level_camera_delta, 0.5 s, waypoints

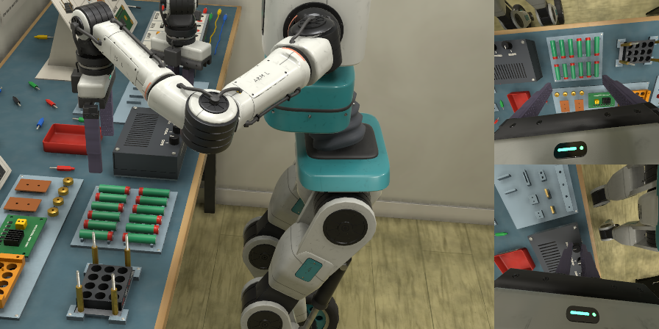R -118 883 1656, -1 100 0, 89 0 -46, 20. L -250 819 1364, 0 100 0, -1 0 -100, 128. Base. Camera 984, 2 53 85, 100 -4 0

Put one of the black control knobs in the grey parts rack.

R507487593500500500480 L500500500 B500500500
